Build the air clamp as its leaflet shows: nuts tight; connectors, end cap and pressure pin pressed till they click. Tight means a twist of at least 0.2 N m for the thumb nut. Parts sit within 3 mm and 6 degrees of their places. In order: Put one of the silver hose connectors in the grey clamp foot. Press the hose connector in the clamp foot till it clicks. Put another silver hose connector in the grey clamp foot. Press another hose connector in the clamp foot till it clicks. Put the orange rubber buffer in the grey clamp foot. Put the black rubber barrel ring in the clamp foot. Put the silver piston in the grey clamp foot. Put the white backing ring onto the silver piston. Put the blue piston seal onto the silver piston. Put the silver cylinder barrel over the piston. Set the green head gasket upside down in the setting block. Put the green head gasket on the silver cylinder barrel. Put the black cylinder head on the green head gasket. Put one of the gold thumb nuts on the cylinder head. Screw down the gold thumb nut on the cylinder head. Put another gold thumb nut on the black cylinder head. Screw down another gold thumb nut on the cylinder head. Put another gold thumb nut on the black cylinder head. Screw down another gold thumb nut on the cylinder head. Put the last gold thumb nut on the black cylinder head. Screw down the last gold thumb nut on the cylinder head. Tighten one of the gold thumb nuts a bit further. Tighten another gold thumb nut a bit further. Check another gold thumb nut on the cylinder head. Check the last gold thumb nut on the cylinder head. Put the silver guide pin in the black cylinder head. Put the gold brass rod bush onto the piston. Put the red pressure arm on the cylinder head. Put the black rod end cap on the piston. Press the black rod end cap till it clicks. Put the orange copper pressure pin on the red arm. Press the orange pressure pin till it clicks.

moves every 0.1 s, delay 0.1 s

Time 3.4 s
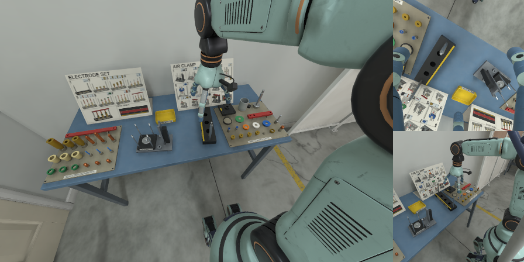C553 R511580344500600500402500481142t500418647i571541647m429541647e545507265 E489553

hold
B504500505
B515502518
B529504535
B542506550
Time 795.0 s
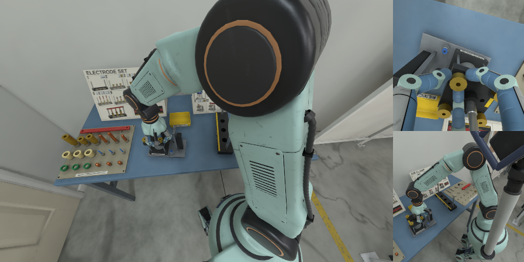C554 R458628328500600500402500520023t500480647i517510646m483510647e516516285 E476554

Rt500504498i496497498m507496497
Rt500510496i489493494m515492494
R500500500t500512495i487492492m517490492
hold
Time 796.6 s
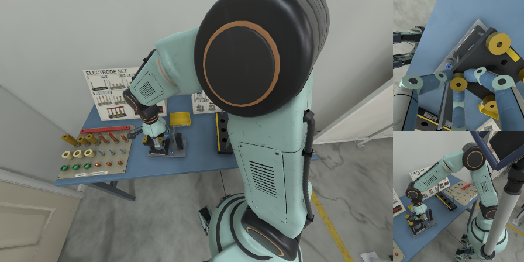C554 R458628328500600500487500599018t500483646i515509646m485509647e515517285 E476554

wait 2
Rt500511495i485493492m515489491
R500500500t500504499i495497498m505496498
Rt500499500i501500500m499500500
Rt500497500i502502500m497502500
R500500500t500495500i504503500m496502500
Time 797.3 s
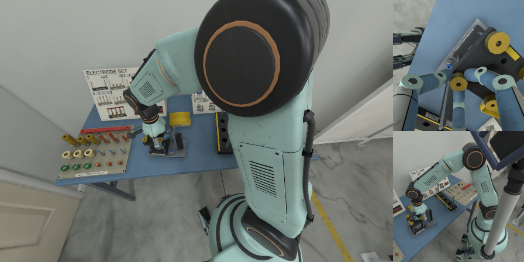C554 R458628328500600500488500599022t500481647i517509646m484510647e515517285 E476554

Rt500493500i506504500m493503500
Rt500495500i505503500m495502500
hold
R500500500500496500500i501500500
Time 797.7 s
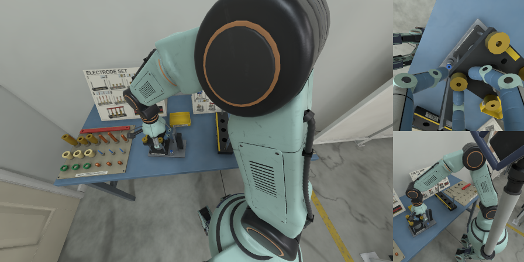C554 R458628328500600500488500599035t500475646i522513646m478513647e515517285 E476554

R500500500500477500500
R500500500499456501500
R500500500499447501500
R500500500500446500500
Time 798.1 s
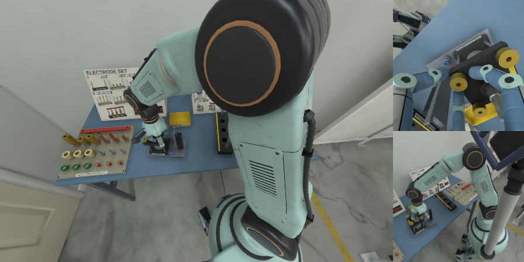C554 R458628328500600499446501584036t500474646i523513646m478513647e516517285 E476554

R499500500500445500500
R499500500500449500500
R500500500500468500500
hold
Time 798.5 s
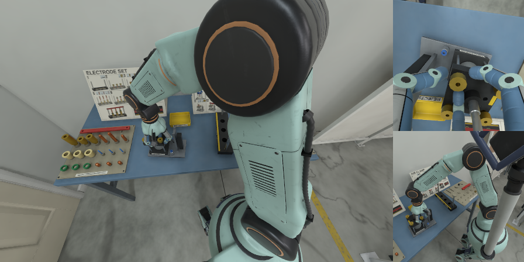C554 R458628328500600499403500524036t500474646i523513646m478513647e515517285 E476554

R500500500500498500500
hold
hold
Rt500505500i496498500m505497499
hold
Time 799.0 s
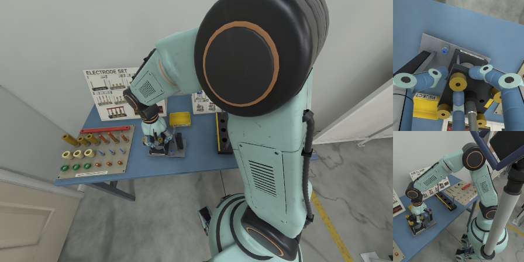C554 R458628328500600499402500519036t500474646i523513646m478513647e515517285 E476554

Rt500505500i496498500m505497500
Rt500505500i496498500m504498500
Rt500504500i496498500m504498500
Rt500499500i496498500m504497500
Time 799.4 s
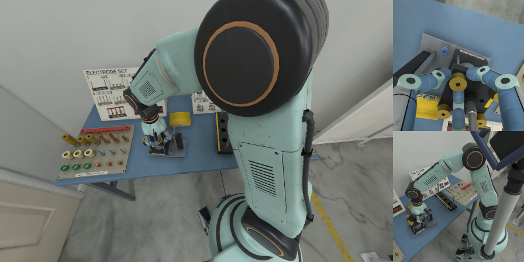C554 R458628328500600499402500519024t500480647i518510646m483510647e515517285 E476554

Ri496498500m500499500
Rt500505498i496498498m505497497
R500500500500503500500t500512495i488493493m513493492
R500500500500514500500t500514495i486492492m515491492
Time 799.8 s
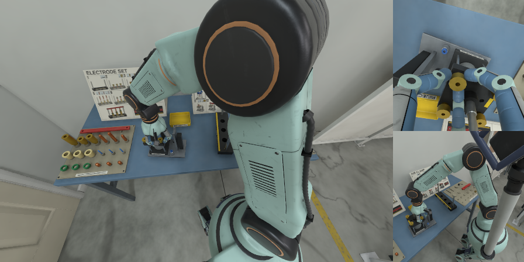C554 R458628328500600499402500520021t500481646i516509647m484509647e515517285 E476554

R500500500500528500500
R500500500500540500500t500512495
R500500500500549500500t500512494i486493492m515490492
R500500500500552500500t500514493i484492490m517489490
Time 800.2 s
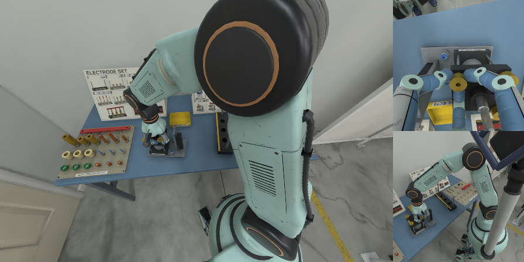C554 R458628328500600499429501570019t500482646i515509646m485510646e515517285 E476554

R500500500500551500500t500515492i482490489m518487488
R500500500500541500500t500516492i481490489m519487488
R500500500500530500500
R500500499500516500500t500513494i484491491m517489490
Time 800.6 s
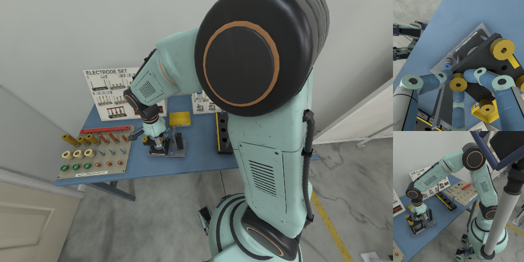C554 R458628328500600499479501598019t500483646i514509646m485509646e515517285 E476554

R500500499500505500500t500511495i487493493m514491492
hold
hold
R500500500m515491492
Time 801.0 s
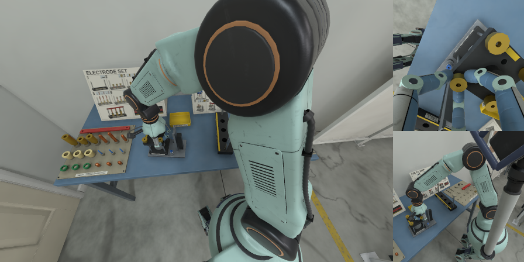C554 R458628327500600499488501599019t500483646i514510646m484509646e515517285 E476554

Ri487492493
Rt500505498i494496497m507496497
Rt500499500i501500500m499500500
Rt500497500i502501500m498501500
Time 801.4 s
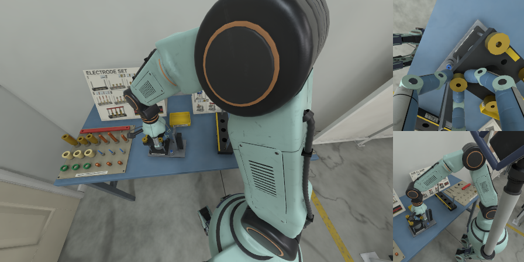C554 R458628328500600499488501599021t500482646i515510646m484510647e515517285 E476554

Rt500496500i504502500m496502500
Rt500494500i506503500m495503500
Rt500495500
hold
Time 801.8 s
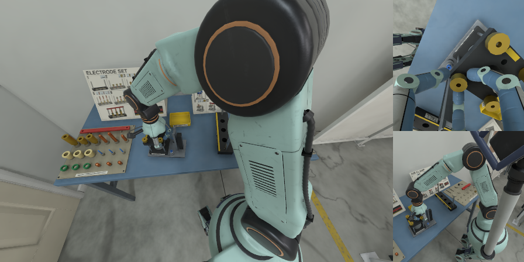C554 R458628328500600499488501599031t500477646i520512646m480512647e515517285 E476554

hold
R500499500500484500500i501500500
R500499500500461500500
R500500500500448500500
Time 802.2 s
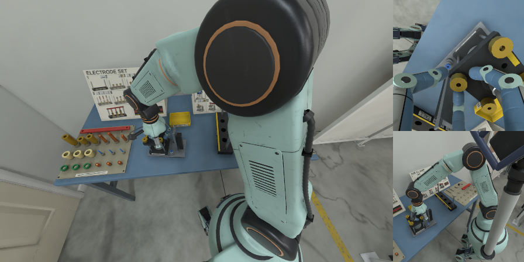C554 R458628328500600499470501595035t500475646i522513646m478513647e515517285 E476554

R500501500500445500500
R500500500500445500500
R500500500500446500500
R500500500500462500500
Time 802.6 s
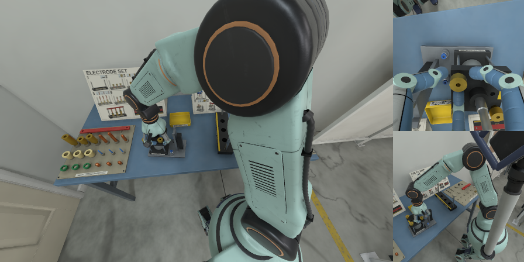C554 R458628328500600499410500543035t500475646i522513646m478513647e515517285 E476554

R500500500500483500500
hold
hold
Rt500502500i499499500m502498500
Rt500504500i497498500m504497500
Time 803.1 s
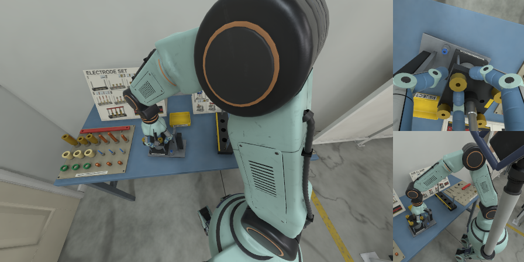C554 R458628328500600499402500519035t500475646i522513646m478513647e515517285 E476554

Rt500504500m504497500
Rt500504500i497498500m505497500
Rt500504500i497498500m505498500
Rt500504501i497498501m505498500
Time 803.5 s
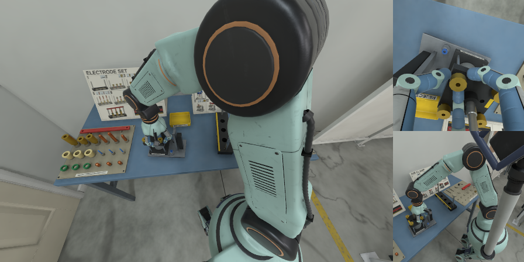C554 R458628328500600500402500519025t500480646i519511646m483510647e515517285 E476554

Rt500502500i497498500m501500499
Rt500499500i496498500m500500499
R500500500500501500500i495497500
R500500500500510500500t500503499i498499499m503498499
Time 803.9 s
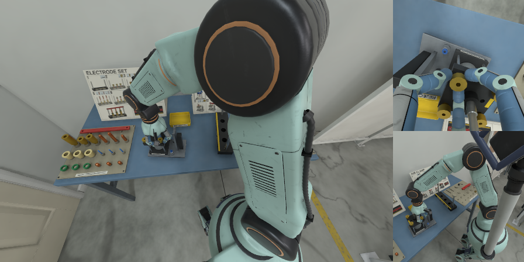C554 R458628328500600500402500519023t500480647i516509647m483510647e515517285 E476554

R500500500500523500500t500510496i491495495m511493495
R500500500500537500500t500515493i484491490m518489490
R500500500500547500500
R500500500500551500500t500513494m516490491
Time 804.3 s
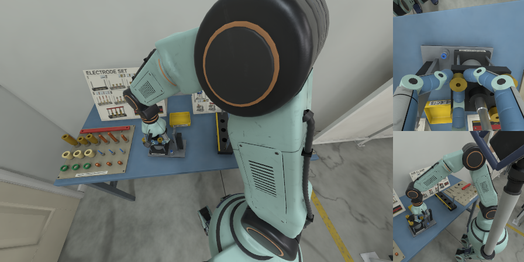C554 R458628328500600499418501558019t500483646i515508646m485510646e515517285 E476554

R500500500500553500500t500514494i483491490m517489490
R500499500500545500500t500516492i481490488m519487488
R500499500500534500500i480490488
R500499500500520500500
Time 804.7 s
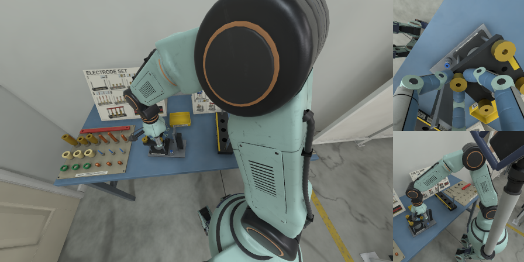C554 R458628328500600499481501598018t500483646i515508646m485510646e515517285 E476554

R501499500500508500500t500512494i484493491m516489490
Rt500511495i486494493m514490492
hold
Rt500510496i487494494m512491494
Rt500504498i494497497m506496497
Rt500499500i500500499m499500500
R500500499t500498500i502501500m498501500
